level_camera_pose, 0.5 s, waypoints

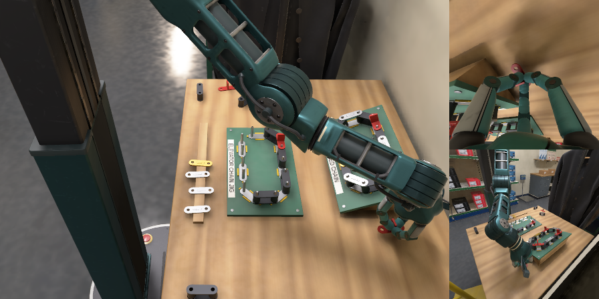R 368 710 485, -1 99 12, -79 6 -61, 1, tips 0 -9 152, 7 4 152, -8 4 152. Base. Camera 752, 0 70 71, 100 -1 0
R592678371499599512421506439001t500500500i500500500m500500500 B500500500

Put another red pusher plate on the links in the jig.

R592669371499599512421506439000t500510495i488493492m513491492
